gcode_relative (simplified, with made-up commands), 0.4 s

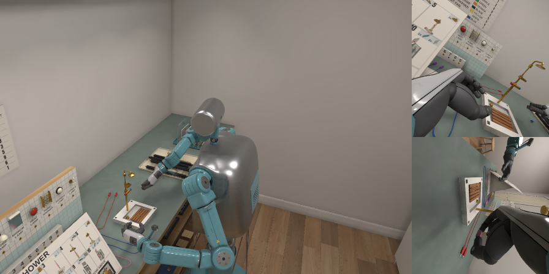R 483 1 89, 75 8 -66, -10 99 0, 6, tips 17 32 106, 18 61 108, 7 44 68. L 348 303 111, 36 -89 -26, -93 -38 0, 31, tips 15 -23 125, 21 -70 125, 4 -70 125. Base. Camera -260 1200 1125, 28 -85 -46, -94 -34 6

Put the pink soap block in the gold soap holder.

T1 G91 G1 X-25.6 Y39.9 Z55.2 A0.3 B-7.0 C-3.6 S3.2
T2 G91 G1 X0.0 Y0.0 Z0.0 A0.0 B0.0 C0.0 S31.1
